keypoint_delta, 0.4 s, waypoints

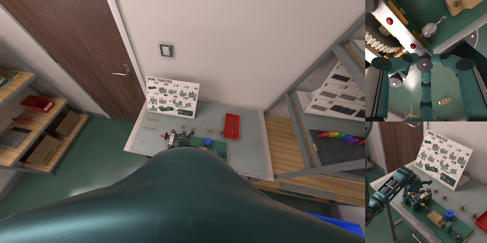R -10 794 249, 0 100 0, 19 0 -98, 23, tips 0 -22 151, 16 9 151, -17 10 151. Base. Camera 919, 0 87 50, 100 0 0

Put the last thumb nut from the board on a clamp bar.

R500499503499500505501500495t500497500i502501500m498501500 B500500500
